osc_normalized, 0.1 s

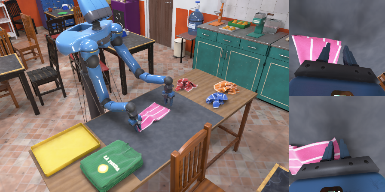R 485 -350 824, 18 9 -98, -50 -85 -17, 22. L 637 -6 863, 5 -2 -100, 94 -35 5, 42. Base. Camera 989 -1508 1981, -30 78 -56, 94 34 -3

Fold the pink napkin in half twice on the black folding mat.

[-0.010, -0.015, -0.002, 0.000, 0.000, 0.000, 0.54, 0.000, 0.000, 0.000, 0.000, 0.000, 0.000, 0.11, 0.000, 0.000, 0.000]
